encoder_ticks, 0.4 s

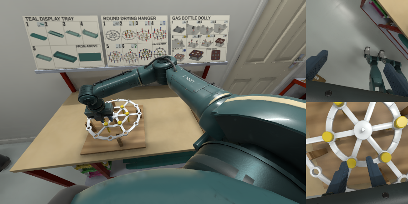R joints 90 18 -104 85 79 -77 98, 523 -64 967, 19 -10 -98, -47 -88 0, 35. L joints -23 116 29 103 114 -88 24, 406 399 1161, 0 0 -100, 0 -100 0, 110. Torso joints 471. Base. Head -37 42. Camera 96 -50 1406, 59 -45 -67, -61 -79 0
3076,2248,861,3013,2948,1170,3166,35,1782,3370,2378,3215,3345,1049,2320,110,471,0,0,2048,1622,2523

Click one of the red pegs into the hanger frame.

3135,2465,818,3246,2937,1201,3074,35,1786,3373,2381,3211,3350,1042,2318,110,466,0,0,2048,1623,2523
